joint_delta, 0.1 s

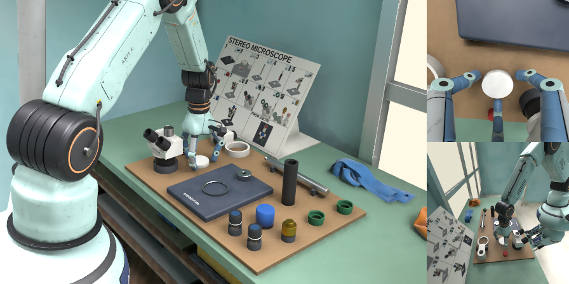R joints -50 44 96 -10 35 -122, 318 412 30, 0 0 -100, -100 0 0, 69, tips 0 -43 146, 37 21 146, -36 21 146. Torso joints 280. Base. Camera 40 -801 701, 23 87 -44, 97 -25 1

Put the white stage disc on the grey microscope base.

R500504500499496501484t500508500i492496500m507496500
